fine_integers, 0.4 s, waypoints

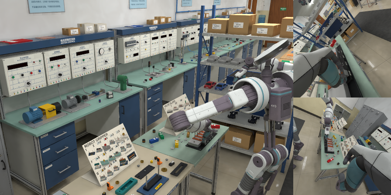R 597 -401 384, 0 0 -100, 17 99 0, 22, tips 24 29 133, 25 88 135, 9 54 92. L 410 173 52, 23 9 -97, -43 90 -2, 8, tips 21 -37 153, 24 -75 155, 9 -56 79. Base. Camera -1104 1653 1169, 81 -49 -34, -52 -86 0
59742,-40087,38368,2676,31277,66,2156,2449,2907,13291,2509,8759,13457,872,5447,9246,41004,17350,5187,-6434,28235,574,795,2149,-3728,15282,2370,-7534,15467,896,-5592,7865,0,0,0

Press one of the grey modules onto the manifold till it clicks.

59783,-40068,38405,2676,31310,40,2192,2457,2842,13381,2498,8762,13451,874,5385,9218,40995,17356,5032,-6433,28244,581,0,2446,-5826,14673,2763,-5571,14808,895,-5605,7874,11,-11,1
